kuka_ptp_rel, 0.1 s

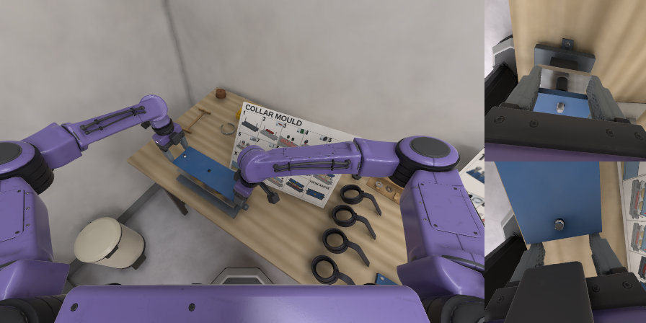R joints 86 28 77 113 -79 -84 55, 407 -7 920, 9 12 -99, 83 -55 0, 66. L joints 92 42 70 75 -48 -87 -69, 576 251 922, -9 -13 -99, 84 -55 0, 67. Torso joints 808. Base. Head 0 55. Camera 123 1 1514, 57 0 -82, 0 -100 0

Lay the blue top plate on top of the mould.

R: PTP_REL {A1 -0.24, A2 -0.03, A3 -0.27, A4 -0.12, A5 -0.47, A6 0.34, A7 -0.10}
R: GRIP(65.8)
L: PTP_REL {A1 -0.31, A2 -0.14, A3 -0.09, A4 -0.29, A5 -0.17, A6 0.38, A7 -0.32}
L: GRIP(65.9)
